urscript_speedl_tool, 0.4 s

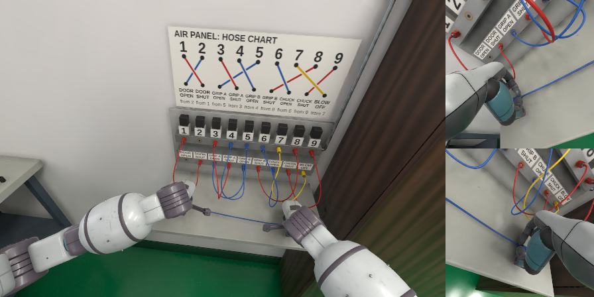R 282 707 421, 18 98 4, 20 -7 98, 0, tips 24 43 132, 28 71 135, 9 54 90. L -120 689 488, -16 98 8, -7 7 -100, 0, tips 24 -44 133, 27 -72 136, 8 -56 80. Base. Camera 708, 3 63 78, 100 -4 0

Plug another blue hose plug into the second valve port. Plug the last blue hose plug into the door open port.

speedl(in_tool([-0.001, 0.000, -0.011, 0.00, 0.00, 0.00]), a=5) # right
rq_move(255) # right
set_thumb([-0.001, 0.004, -0.002]) # right
set_index([-0.001, -0.003, 0.000]) # right
set_middle([0.000, 0.002, -0.012]) # right
speedl(in_tool([0.000, 0.000, 0.000, 0.00, 0.00, 0.00]), a=5) # left
rq_move(255) # left
set_thumb([0.000, 0.000, 0.000]) # left
set_index([0.000, 0.000, 0.000]) # left
set_middle([0.000, 0.000, 0.000]) # left
set_base([0.000, 0.000, 0.000])
